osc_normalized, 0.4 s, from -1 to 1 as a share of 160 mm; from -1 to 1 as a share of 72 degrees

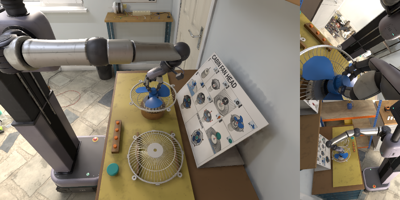R 533 -100 159, 0 0 -100, -100 9 0, 18, tips 11 23 104, 23 53 105, 5 55 105, -8 34 48. Base. Camera 485 -657 630, 4 72 -69, 100 -5 1

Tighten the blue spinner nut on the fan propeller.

[-0.003, 0.002, 0.000, 0.000, 0.000, -0.016, 0.90, 0.004, 0.007, -0.006, 0.000, 0.000, 0.000, 0.004, -0.008, -0.001, 0.000, 0.008, -0.007, 0.000, 0.000, 0.000]
